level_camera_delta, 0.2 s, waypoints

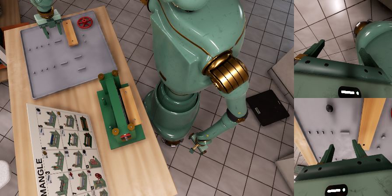R -487 824 748, -13 99 -9, 82 15 55, 57. L 331 1342 268, -1 100 -1, -52 0 85, 110. Base. Camera 1765, 1 91 42, 100 -1 0

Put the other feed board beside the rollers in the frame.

R499500500500500500500 L500500500500500500500 B510532443
